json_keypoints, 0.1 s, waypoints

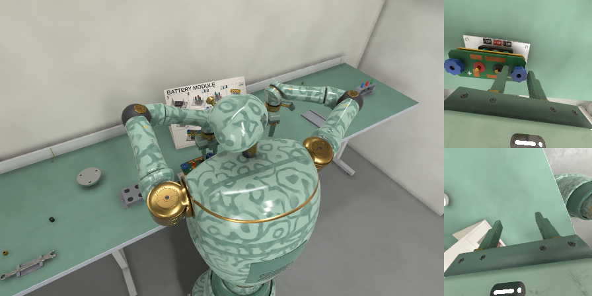R 429 -316 148, 0 0 -100, -97 25 0, 70. L 413 -9 103, 0 0 -100, 2 -100 0, 39. Base. Camera -353 273 966, 65 -29 -71, -39 -92 2
{"right": {"points": [428.7, -315.6, 268.1, 472.4, -327.6, 148.3, 385.7, -304.7, 148.0]}, "left": {"points": [412.3, -8.2, 223.0, 413.2, -38.1, 103.2, 412.2, 20.9, 102.9]}, "base": [0.0, 0.0, 0.000]}

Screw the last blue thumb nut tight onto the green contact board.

{"right": {"points": [428.5, -315.8, 268.2, 472.4, -327.4, 148.4, 385.5, -305.3, 148.0]}, "left": {"points": [412.2, -8.9, 222.9, 427.3, -34.8, 103.0, 398.3, 16.6, 102.8]}}
